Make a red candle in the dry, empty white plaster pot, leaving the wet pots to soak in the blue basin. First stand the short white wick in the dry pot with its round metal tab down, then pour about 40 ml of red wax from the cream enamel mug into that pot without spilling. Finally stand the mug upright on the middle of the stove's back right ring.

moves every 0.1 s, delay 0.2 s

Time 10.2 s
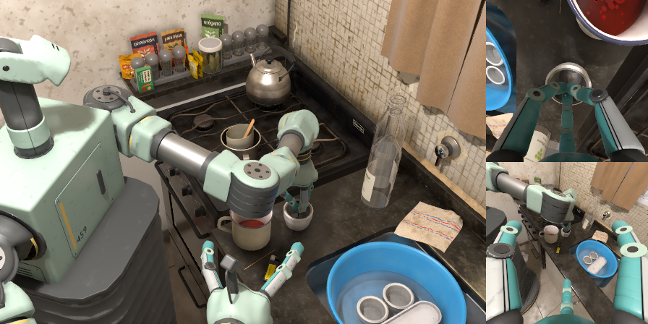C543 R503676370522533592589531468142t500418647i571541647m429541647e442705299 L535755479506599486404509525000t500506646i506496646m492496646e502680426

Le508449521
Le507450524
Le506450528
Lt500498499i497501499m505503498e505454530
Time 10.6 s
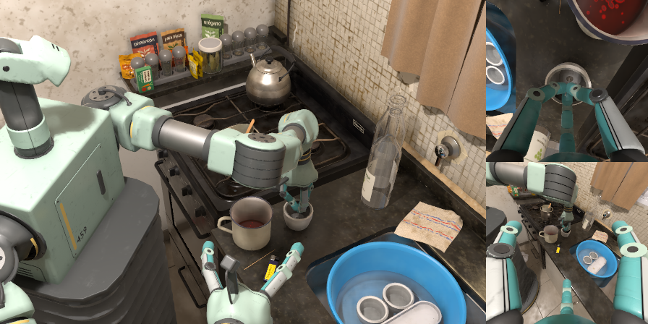C543 R503676370522533592589531468142t500418647i571541647m429541647e442705299 L535756479506599486404509525000t500506646i506496646m492496646e505665431

L499496500t500499499i499500499m502501499
L499493500t500501500i501500500m499500500e501477515
L499484500t500502500i502499500m498499500
L498473500t500504500i503498500m497498500
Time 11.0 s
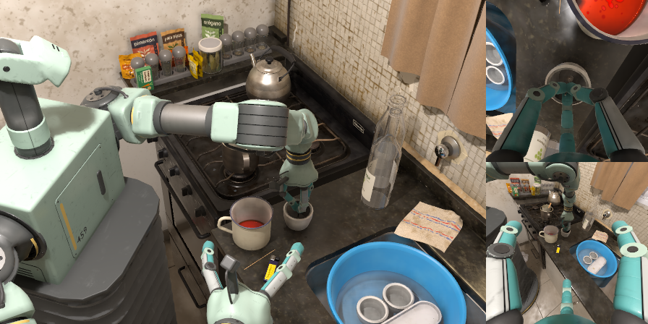C543 R503676370522533592589531468142t500418647i571541647m429541647e442705299 L534755479506599486404509525000t500506646i506496646m491495646e506653438

L494457499499503499500t500504500i504497500m496498500
L488445497499507498500t500513500i511494500m490494500
L475442492497514495500t500519500i517490500m483490500
L462448488497519493500t500524500i522488500m478487500
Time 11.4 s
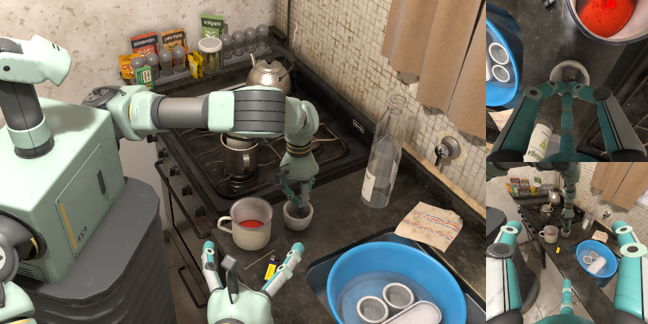C543 R503676370522533592589531468142t500418647i571541647m429541647e442705299 L534747479506599486404510526008t500510646i509494646m488493646e504648438

L447465482496522492500t500527500i524486500m475485500
L438482479495523492500t500528500i525486500m475485500
L436495477495522492500t500528500i525486500m475485500e483486486
L441502479496520493500t500528500i525486500m475486500e489492490
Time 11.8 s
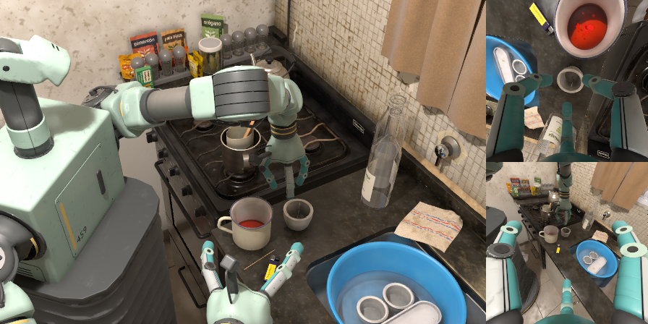C543 R503676370522533592589531468142t500418647i571541647m429541647e442705299 L521732474510598480413518545073t500544647i537479647m460477647e495633433

L453503484497516494500t500527500i524486500m477487500e493494495
L466502489498512496500t500518500i519489499e496495499
L479501494t500508500e498497501
Lt500505500
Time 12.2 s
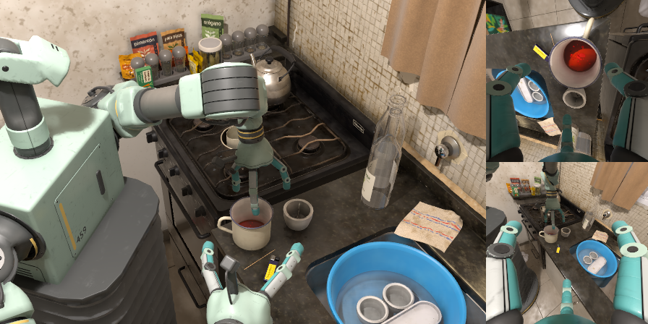C543 R503676370522533592589531468142t500418647i571541647m429541647e442705299 L506733468513596475424526559141t500578647i567461647m431460647e492631431

Lt500504499
Lt500502500
hold
Lt500499500
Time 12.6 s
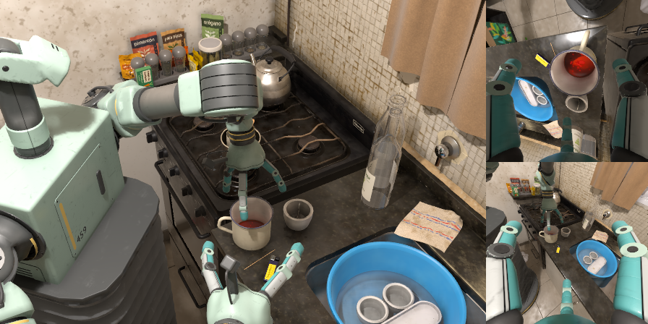C543 R503676370522533592589531468142t500418647i571541647m429541647e442705299 L503733467513596474426527562142t500583647i571459646m429459647e491630431

L499500502
L499504502
L499509501
L498519501
L498528501
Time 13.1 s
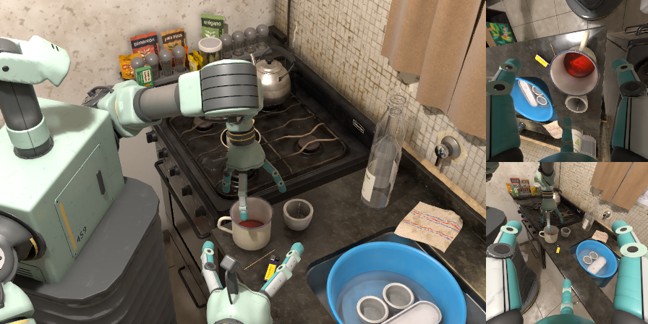C543 R503676370522533592589531468142t500418647i571541647m429541647e442705299 L503734467513596474426527562142t500582647i571459646m429459647e492631431

L498535501500501500500
L499538501
L499535501
L498531501
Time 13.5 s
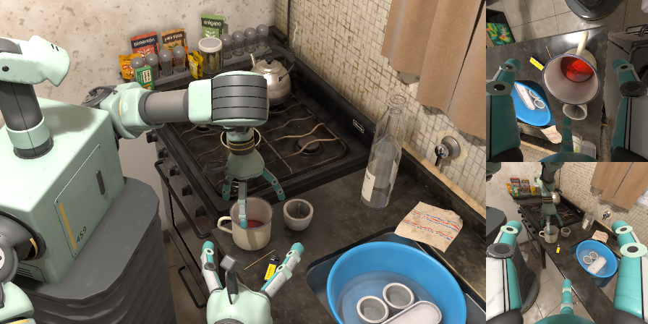C543 R503676370522533592589531468142t500418647i571541647m429541647e442705299 L503744467512596474426527562142t500582647i571459646m429459647e497639432

L498523501
L498516501
hold
hold
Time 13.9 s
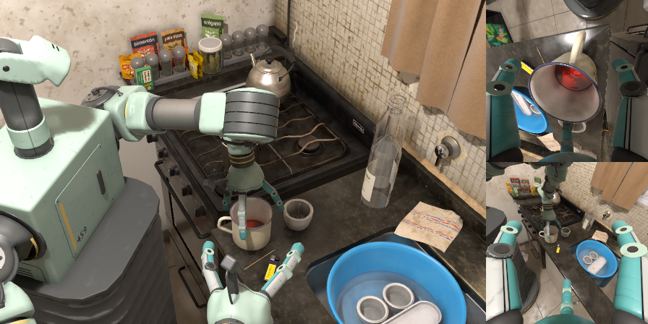C543 R503676370522533592589531468142t500418647i571541647m429541647e442705299 L503751467512596474426526562142t500582647i571459646m429459647e501645433

L499501501
hold
hold
hold
Lt500496500i495503501m503502500
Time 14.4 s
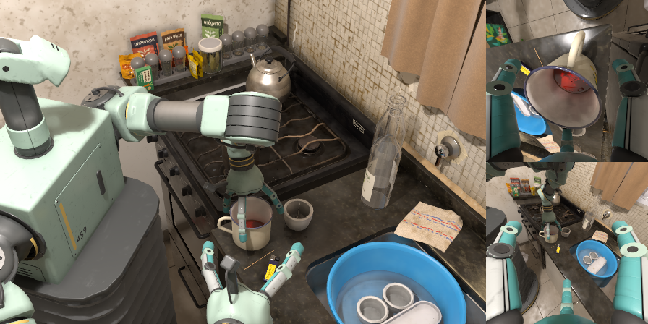C543 R503676370522533592589531468142t500418647i571541647m429541647e442705299 L503753467512596474426527562142t500582647i571459646m429459647e502648433

Lt500488500i488507501m510506500
Lt500488500i489506500
Lt500490499i491505499m509505499
Lt500494499i491505499m509505499
Lt500495500i490506500m509505500
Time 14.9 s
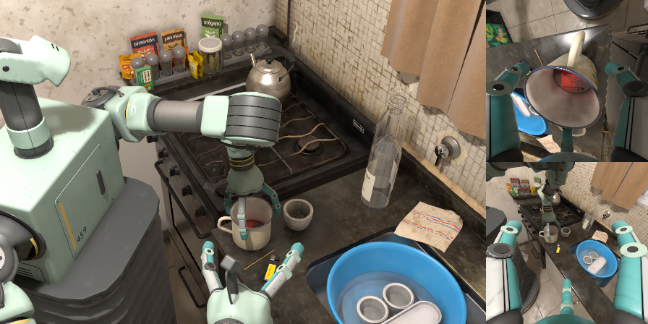C543 R503676370522533592589531468142t500418647i571541647m429541647e442705299 L503753467512596474426527562122t500569647i559466647m440466647e502648433

Lt500495500i489506500m510506500
Lt500493500i490506500m511506500
Lt500492500i501500500m504502500
Lt500492500i502499500m499499500
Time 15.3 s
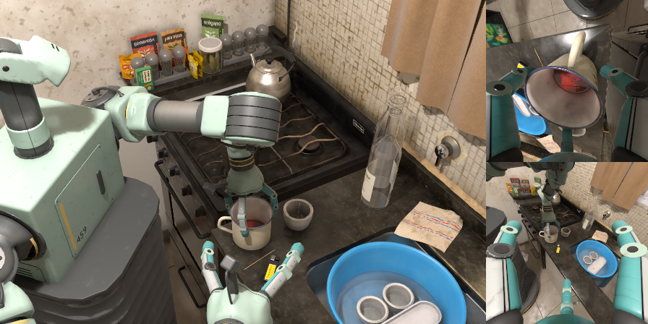C543 R503676370522533592589531468142t500418647i571541647m429541647e442705299 L503753467512596474426527562102t500562646i549472646m449472647e502648433

Lt500500501i498501500m501500500
Lt500495501i484508499m515509499
Lt500485500i472516496m527516496
Lt500476498i465520492m535520492
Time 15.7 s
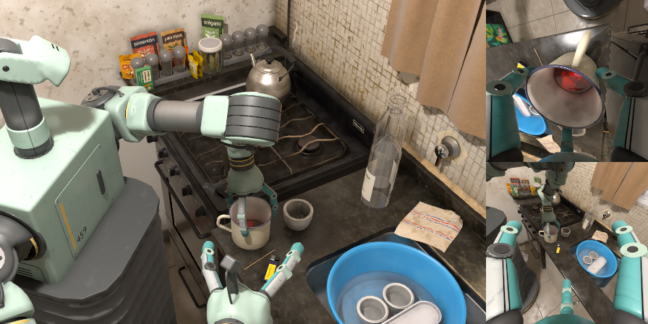C543 R503676370522533592589531468142t500418647i571541647m429541647e442705299 L503753467512596474426527562097t500558647i548473646m451472647e502648433

L499498501t500475497i467518492m534518492
L500492503500500501500i467517492
L502484506502500503500
L506472513506500507500
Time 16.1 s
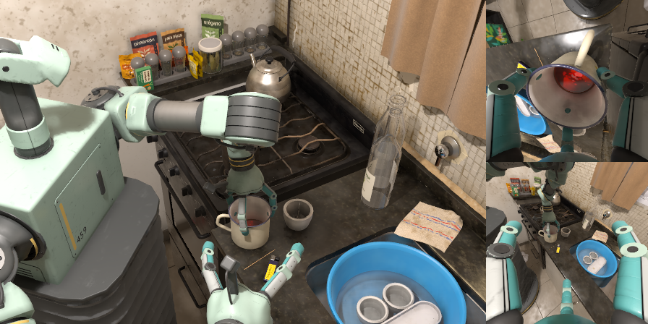C543 R503676370522533592589531468142t500418647i571541647m429541647e442705299 L503753467512596474426526562093t500557647i547475646m453474647e502648433

L510464519510501511500
L514465527515501515500
L517474532518501517500i470515493m533520492
L518484535520501519500
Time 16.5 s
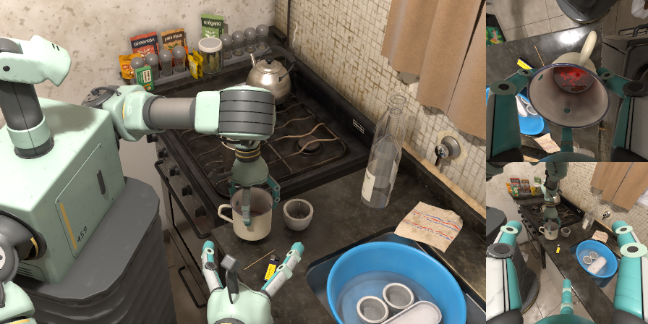C543 R503676370522533592589531468142t500418647i571541647m429541647e442705299 L505745471503598481425515564092t500557647i545476646m453473647e497641430

L519491536520502519500
L519494536520502520500
L519495535520502519500
L518496532520501519500m532521492
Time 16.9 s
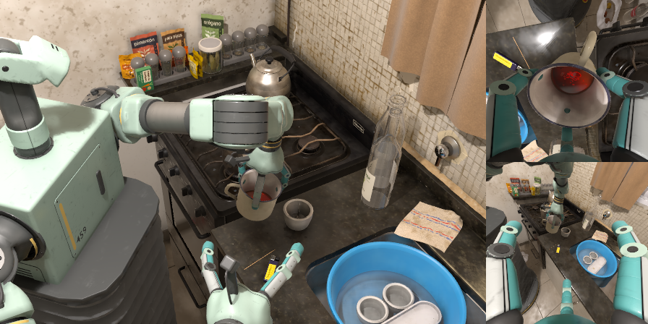C543 R503676370522533592589531468142t500418647i571541647m429541647e442705299 L509741480486599498425491566092t500557647i545476646m453473647e496644427

L517497527520501519500
L516498518520501520500
L515500509519501520500
L514501500519501520500
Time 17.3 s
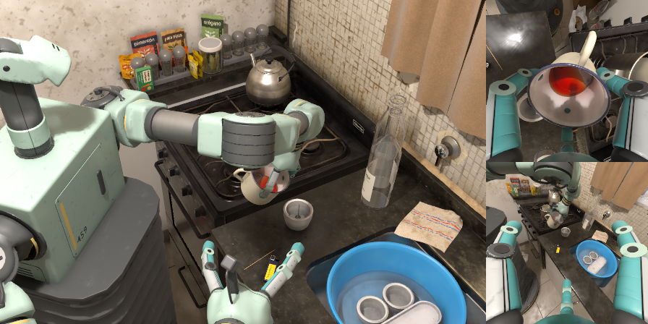C543 R503676370522533592589531468142t500418647i571541647m429541647e442705299 L515740491464591520432460561092t500557647i544475646m453473647e500656426

L513502494519500520500
L512502492518500519500
L510502492516500517500m532522492
L507502494512500513500
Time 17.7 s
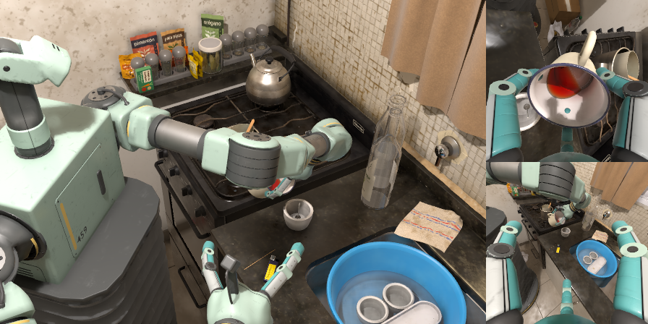C543 R503676370522533592589531467142t500418647i571541647m429541647e442705299 L519740490447576537443436551092t500557647i544475646m453473647e502668425

L505501496509500509500
L502500498e505508508
hold
hold
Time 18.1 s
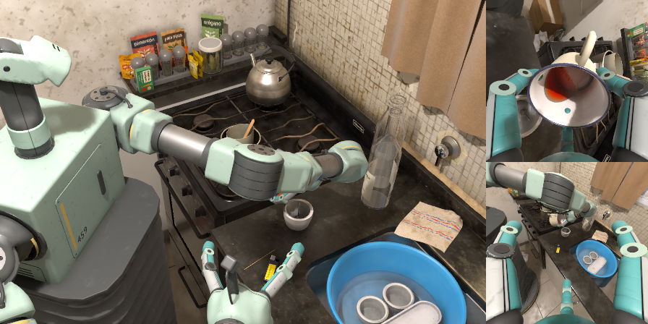C543 R503676370522533592589531468142t500418647i571541647m429541647e442705299 L521741488438565545452424543092t500557647i544475646m453474647e503674427

hold
Lm531523492
hold
hold
hold
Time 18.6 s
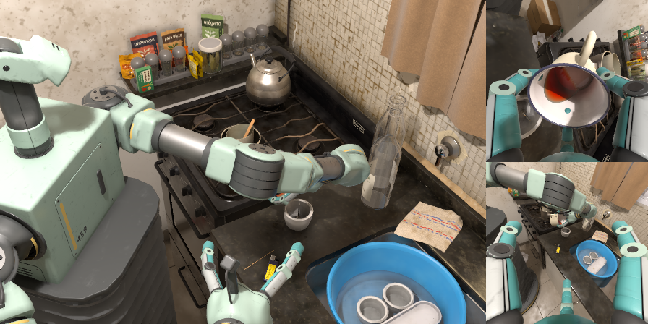C543 R503676370522533592589531468142t500418647i571541647m429541647e442705299 L521741488438564545452423543092t500557647i544475646m453474647e503674427

hold
L498499500500500501500
hold
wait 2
Lt499476498i472517493
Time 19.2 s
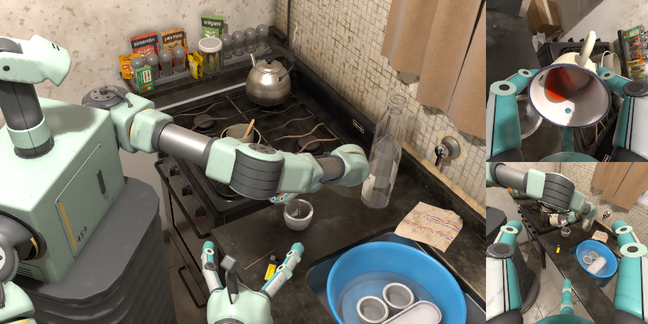C543 R503676370522533592589531468142t500418647i571541647m429541647e442705299 L521741488438564545453423543092t500557647i544475646m452474647e503674427

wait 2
L501500499503500503500
L504502497507501507500
L506502495509501510500
L506502495511501512500
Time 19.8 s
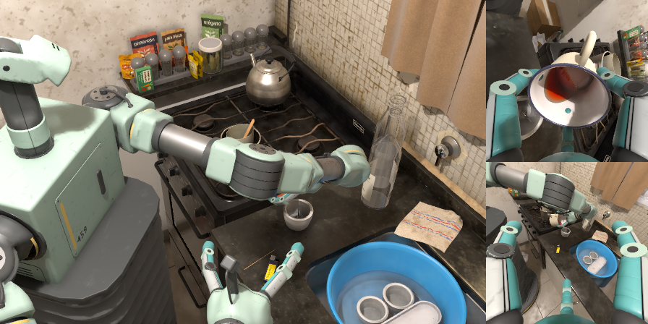C543 R503676370522533592589531468142t500418647i571541647m429541647e442705299 L521741488437562546454422542092t500557647i544476646m452474647e504675428

L505500496510500511500t499476497i473516493m532522491
L503500497508500509500
L501498498507500507500
L500498499506500507500
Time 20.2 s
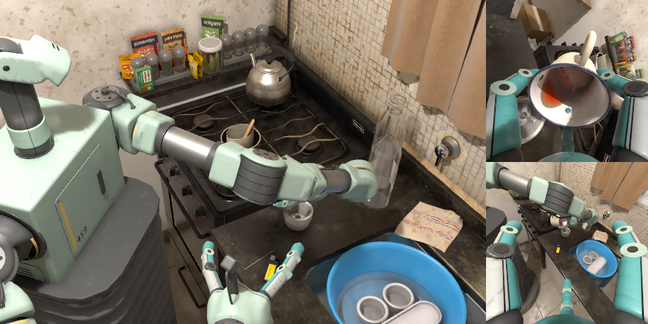C543 R503676370522533592589531468142t500418647i571541647m429541647e442705299 L524742486431550552463413533092t500557647i544476646m452474647e505682431

L500498499506500507500
L501498499506500507500
L501498499506500507500
L501498499505500506500
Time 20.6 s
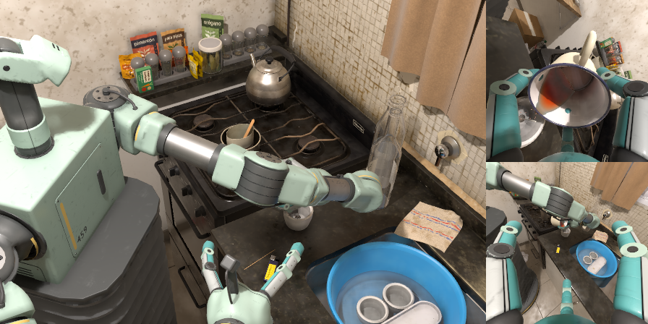C543 R503676370522533592589531468142t500418647i571541647m429541647e442705299 L524741485427541555470409528092t500557647i544476646m452475647e507686434

L500498499504500505500t499475498i474516494m533523491
L499498500503500504500
hold
hold
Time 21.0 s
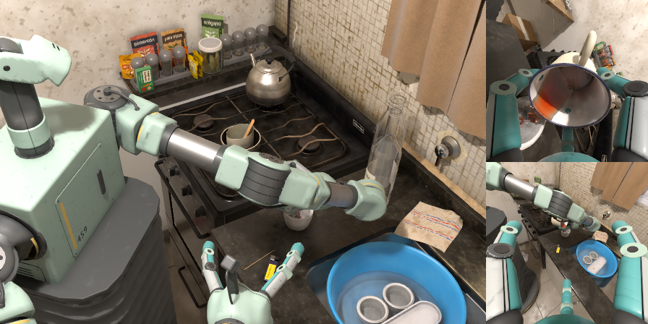C543 R503676370522533592589531468142t500418647i571541647m429541647e442705299 L525741485425533557475406523092t500557647i544476646m452475647e508689437

hold
hold
hold
Lt499475497i475515494
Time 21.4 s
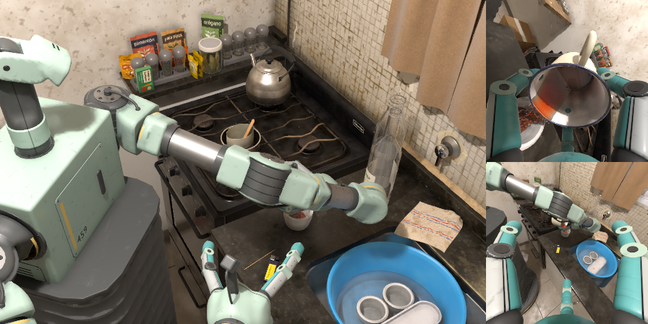C543 R503676370522533592589531468142t500418647i571541647m429541647e442705299 L525741485425532558477405522092t500557647i544476646m452475647e508689438

hold
hold
hold
hold
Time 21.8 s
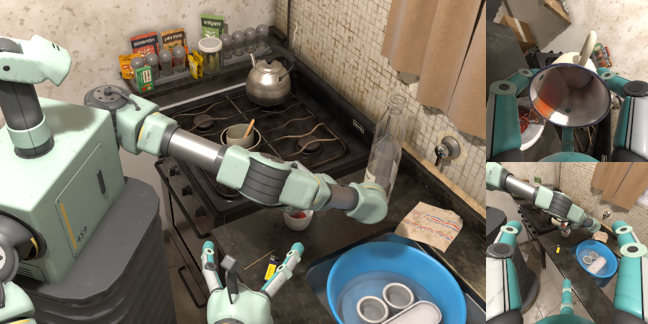C543 R503676370522533592589531468142t500418647i571541647m429541647e442705299 L525741485425532558477405522092t500557647i544476646m452475647e508689438

hold
hold
hold
L496498502t499474497i476515494
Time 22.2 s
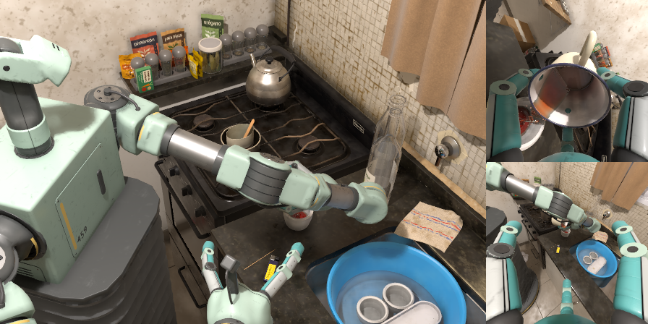C543 R503676370522533592589531468142t500418647i571541647m429541647e442705299 L525741485425532558477405522092t500557647i544476646m452475647e508689438

L495497502
hold
hold
hold
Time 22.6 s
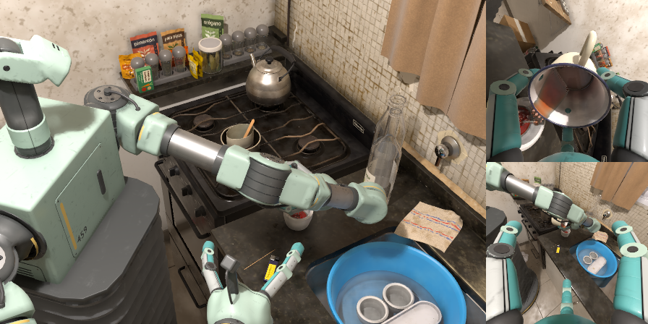C543 R503676370522533592589531468142t500418647i571541647m429541647e442705299 L525741485425532558477405522092t500557647i544476646m453475647e508689438

hold
Lt499474497i477514495m533524491
hold
hold
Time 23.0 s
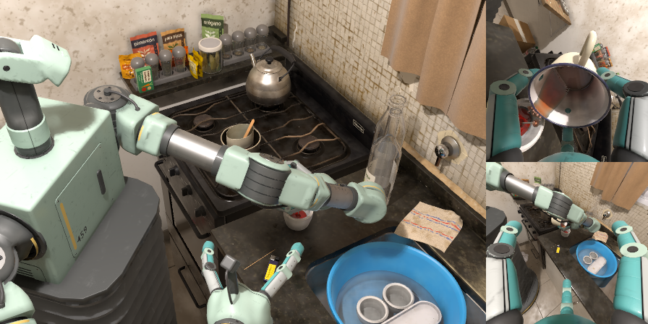C543 R503676370522533592589531468142t500418647i571541647m429541647e442705299 L525741485425532558477405522092t500557647i544476646m453475647e508689437

hold
hold
L496499502498499497500
L495499504495499494500
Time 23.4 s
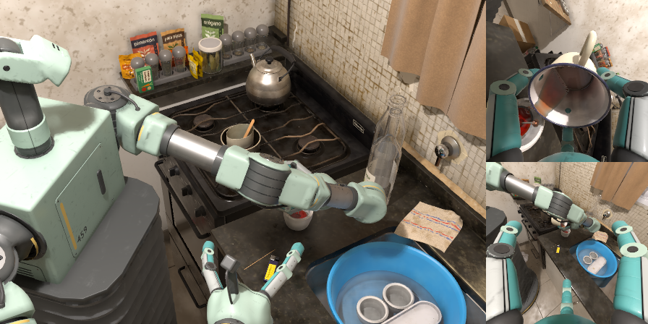C543 R503676370522533592589531468142t500418647i571541647m429541647e442705299 L525741485425532558477405522092t500557647i544476646m453475647e508689437

L492498506491499489500
L491497508487499485500e494470482
L491493512486498482500t499474497i478514495m532524491
L494486517487496480500t499474497
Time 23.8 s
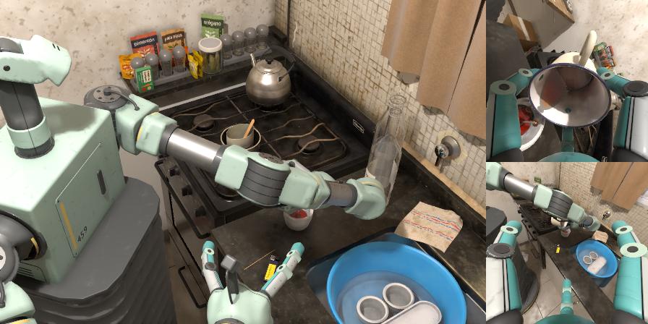C543 R503676370522533592589531468142t500418647i571541647m429541647e442705299 L524741485426539555471408526092t500557647i544476646m453475647e506685433

L498474523490492479500t499474497
L502463530493488479500t499474497
L505454534495485480500t499474497
L505451536497483480500t499474497m533524490e508450529
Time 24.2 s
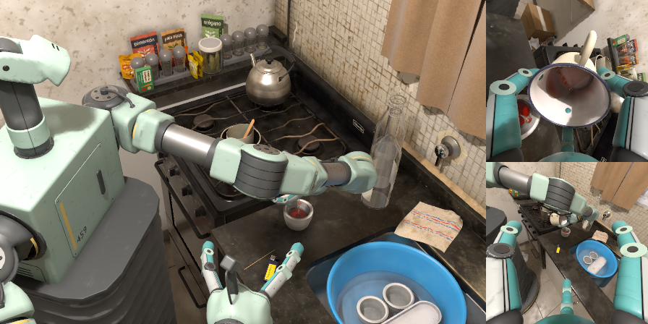C543 R503676370522533592589531468142t500418647i571541647m429541647e442705299 L523738490434560545452420536092t500557647i544476646m453475647e506672431

L506449536497482481500t499474497e507450534
L505449536497482481500t499474497m532524490
L506449536497482481500t499475498i479513496m531524491
L506452537497482481500t499475497
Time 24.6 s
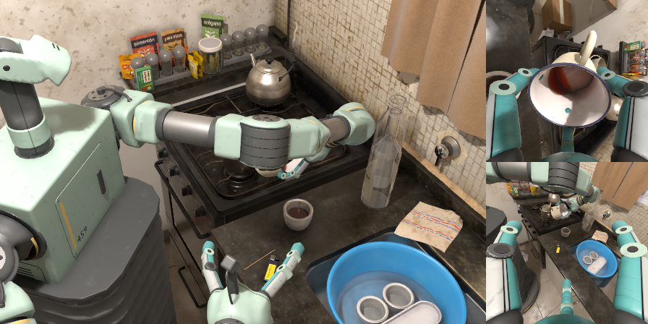C543 R503676370522533592589531468142t500418647i571541647m429541647e442705299 L525726498440573533433432530092t500558647i545476646m453475647e507661437

L508461539498482480500t499475497
L509473542498482480500t499475498
L513490547498482480500t499474498m532524491
L515505551497482481500t499474498e507491555
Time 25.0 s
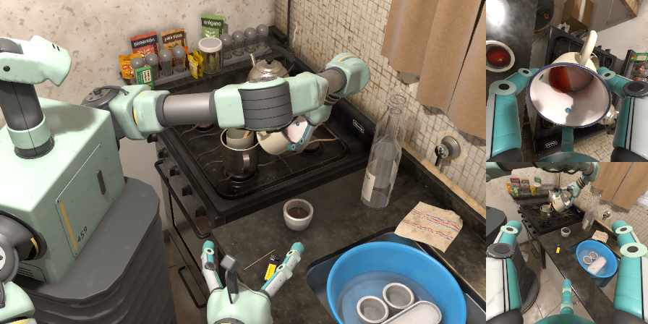C543 R503676370522533592589531468142t500418647i571541647m429541647e442705299 L527712509451585520417448518092t500558647i545476646m453475647e508647448

L518518554497482481500t499474497
L519526556497482480500t499474497m531524491
L520529556497482480500t499474497
L520531557497482480500t499474497
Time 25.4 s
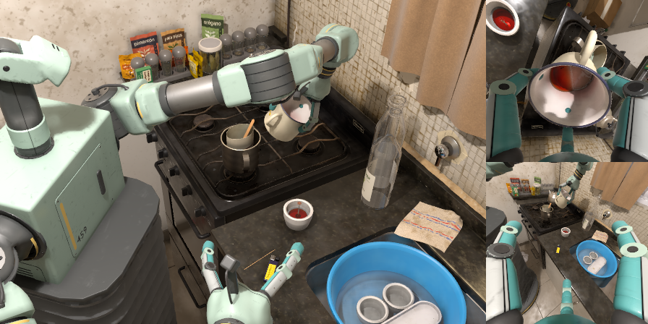C543 R503676370522533592589531468142t500418647i571541647m429541647e442705299 L533713524468594509405468500092t500558647i545477646m453475647e510643467

L520531556498482480500t499475497
L520531556498482480500t499475498
L519532556498482480500t499475498i479512496e497521559
L519532555498482480500t499475497m531524491
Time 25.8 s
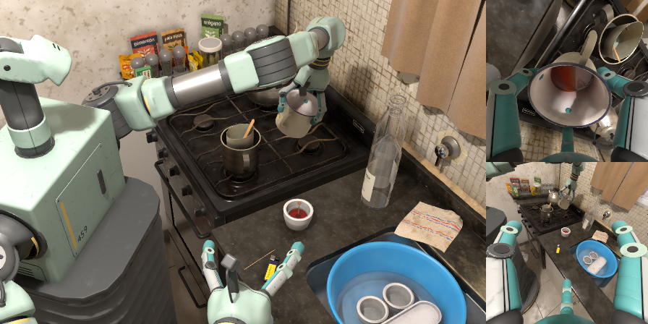C543 R503676370522533592589531467142t500418647i571541647m429541647e442705299 L541723541487599501402487483092t500558647i545477646m453475647e511648485

L518534552498484481500t499475497
L516536546498486484500t499475497
L512538535499490488500t499474497
L508539524t499475498
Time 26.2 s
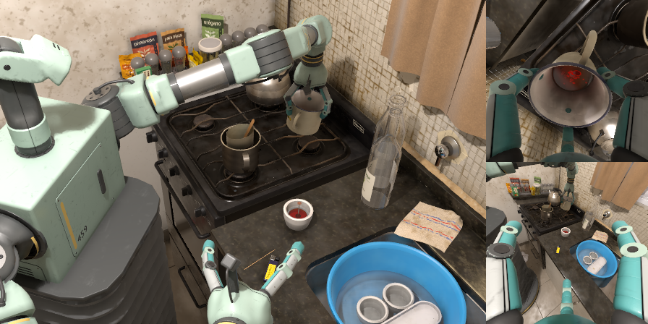C543 R503676370522533592589531467142t500418647i571541647m429541647e442705299 L547733557507600498406506465092t500558647i545477646m453476647e510655502

L505536513500497496500t499475498m531524491
L502530507t499475498
L500521503t499475498
L499513501t499475498
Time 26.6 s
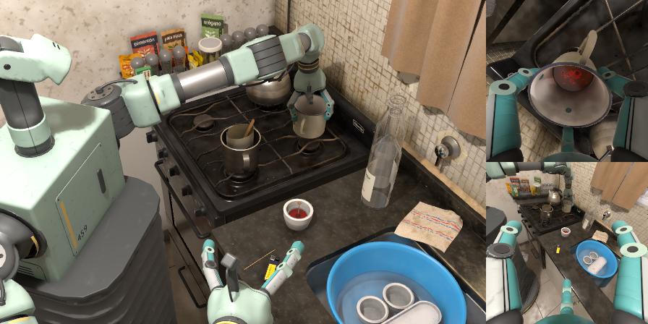C543 R503676370522533592589531467142t500418647i571541647m429541647e442705299 L551745565514599498410512459092t500558647i545477646m453476647e509665509

Lt499475498
L498502499500500499500t499475498i480512496
L498499499t499475498
Lt499475498
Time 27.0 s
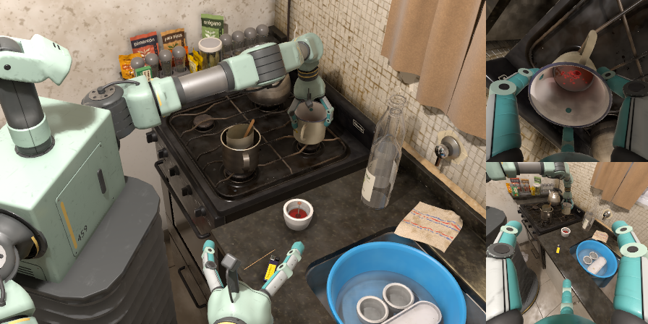C543 R503676370522533592589531467142t500418647i571541647m429541647e442705299 L551750566515599498410513459092t500558647i545477646m453476647e509668510

Lt499475498
Lt499475498
Lt499475498
Lt499475498
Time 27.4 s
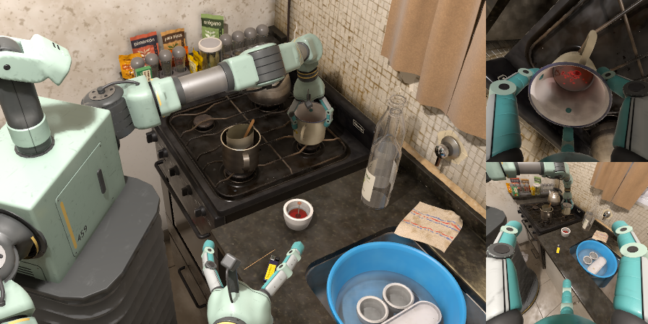C543 R503676370522533592589531467142t500418647i571541647m429541647e442705299 L551751566516599498410513459092t500558647i545477646m453476647e509668510

L499497498t499475498
L500497497t499475498
Lt499475498
L499497497t499475498
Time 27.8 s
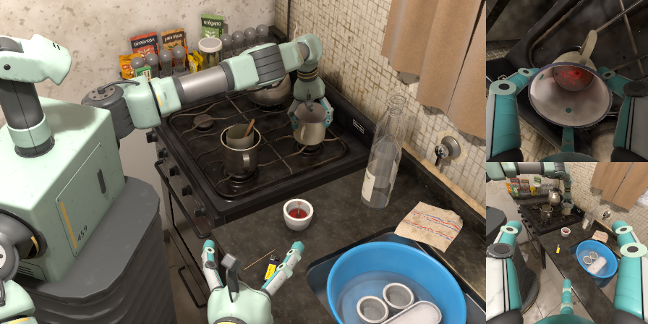C543 R503676370522533592589531467142t500418647i571541647m429541647e442705299 L551751566515599498410513459092t500558647i545477646m453476647e509668510

Lt499475498
Lt499475498
Lt499475498
Lt499475498
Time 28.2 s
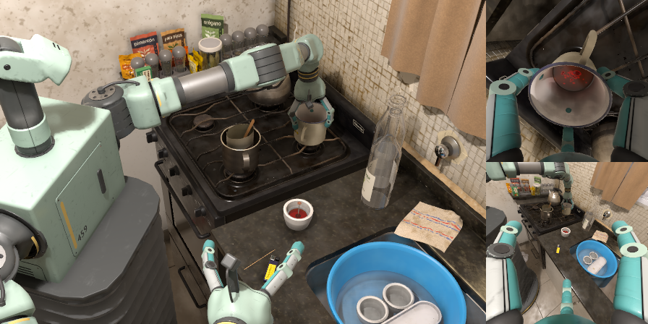C543 R503676370522533592589531468142t500418647i571541647m429541647e442705299 L551751565516599498410513459092t500558647i545477646m453476647e509668509

L498498499t499482499i486509498m523517495
Lt500495500i496503500m507505500
Lt500501500i501500500m499500500
Lt500502500i502499500m498499500
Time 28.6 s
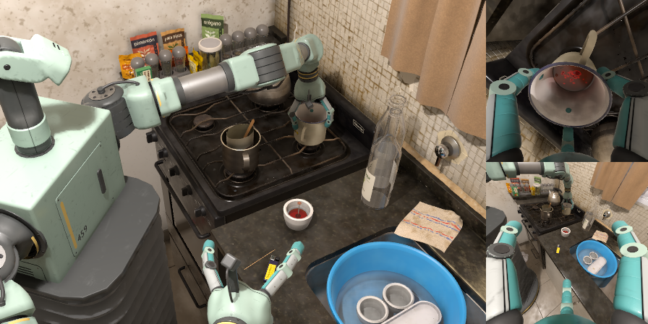C543 R503676370522533592589531467142t500418647i571541647m429541647e442705299 L551750565516599498410513459092t500558647i545477646m452476647e509668509

Lt500503500i502498500m497499500
Lt500504500i504497500m496498500
Lt500512500i513491500m489492500
Lt500517500i519487500m484488500
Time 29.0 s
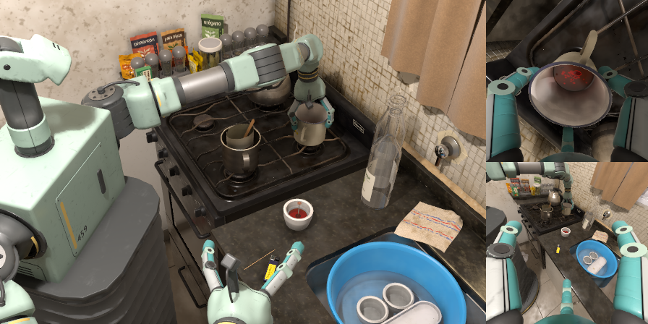C543 R503676370522533592589531467142t500418647i571541647m429541647e442705299 L551750565516599498410513459099t500562647i547475647m450474647e509668509

Lt500516500i520487500m482487500
Lt500509500i513491499
hold
Lt500502500
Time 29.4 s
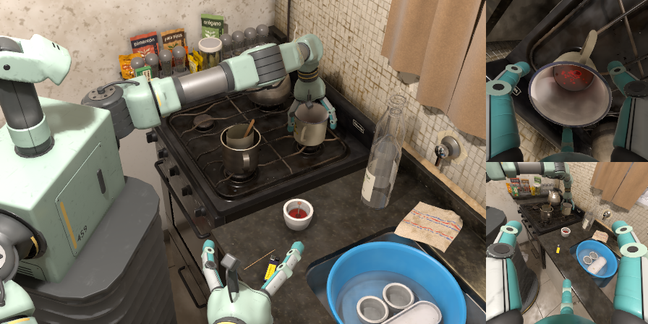C543 R503676370522533592589531467142t500418647i571541647m429541647e442705299 L551750565516599498410513459142t500580647i568462647m431461647e509668509

Lt500501500
hold
Lt500499500
hold
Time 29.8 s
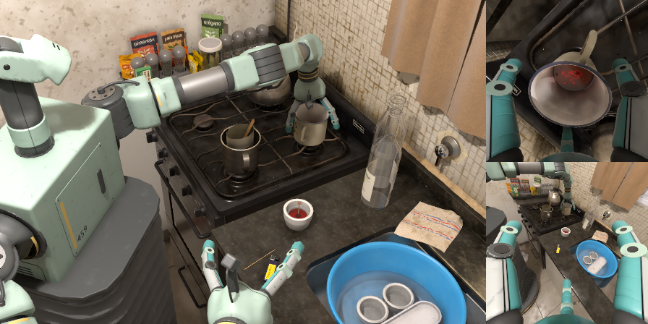C543 R503676370522533592589531468142t500418647i571541647m429541647e442705299 L551750565516599498410513459142t500583647i571460646m428459647e509668509

L499496499
L498491499
L498483499
L497470499e498480498
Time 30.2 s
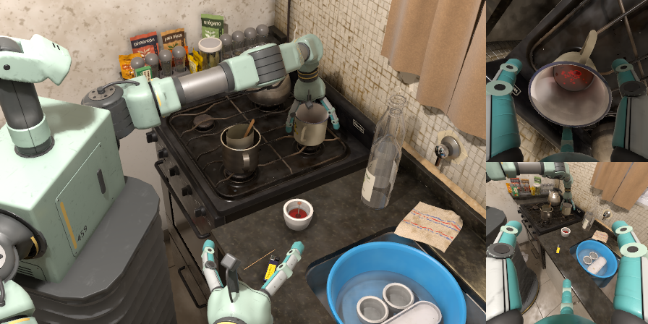C543 R503676370522533592589531468142t500418647i571541647m429541647e442705299 L551750565516599498410513459142t500582647i571460646m428459647e509667509

L497458499e497473496
L495448497e496465494
L490444494e496460489
L481445486
